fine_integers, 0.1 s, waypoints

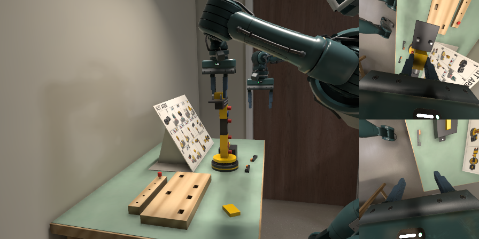R 430 -269 981, 0 0 -100, 95 31 0, 74. L 461 56 1065, 2 -1 -100, 95 31 1, 27. Base. Camera 3 922 1164, 58 -79 -18, -81 -58 -5
43008,-26907,98143,18493,25346,28,7378,46061,5602,106486,18406,25263,73,2692,0,0,0

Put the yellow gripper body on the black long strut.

43159,-26938,98116,18453,25380,-4,7378,46121,5448,106403,18404,25431,-48,48,43,10,0
